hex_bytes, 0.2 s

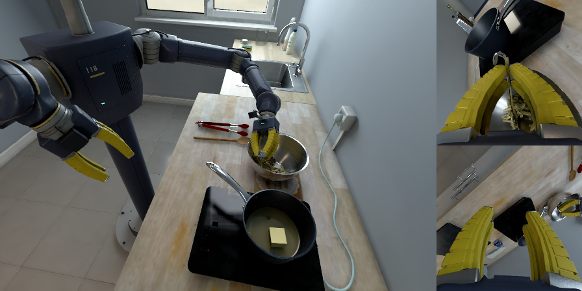R -239 386 334, 37 91 17, 67 -39 64, 57. L 184 540 511, -17 41 -90, -76 52 38, 2. Camera 675, 3 69 72, 100 -4 0

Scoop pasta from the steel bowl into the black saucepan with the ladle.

8008008008008008007E08587CD7D77F98C46FAFFF
